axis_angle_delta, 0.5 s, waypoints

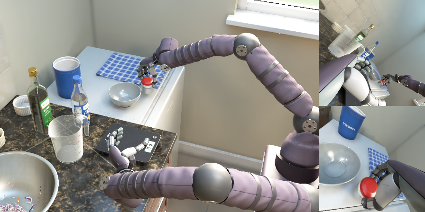R 764 -435 922, 0 0 -100, 89 -45 0, 55, tips 15 7 140, 21 77 141, 4 76 141, -12 69 136, -27 72 121. L 653 47 1030, -13 -99 0, -99 13 0, 90, tips 15 11 139, 21 -94 140, 3 -95 140, -13 -95 136, -27 -97 120. Camera 263 1020 2008, 23 -75 -63, -95 -31 3

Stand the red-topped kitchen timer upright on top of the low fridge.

right position: 0.1 -0.1 -2.2; gripper: 3.9; thumb: 0.0 2.1 -0.3; index: -0.1 -1.6 -0.3; middle: 0.1 -0.8 -0.2; ring: 0.0 0.0 0.0; little: 0.0 0.0 0.0
left position: 0.0 0.0 0.0; rotation: -0.99 0.12 0.08 0.1; gripper: 9.1; thumb: 0.0 0.0 0.0; index: 0.0 0.0 0.0; middle: 0.0 0.1 0.0; ring: 0.0 0.0 0.0; little: 0.0 0.0 0.0
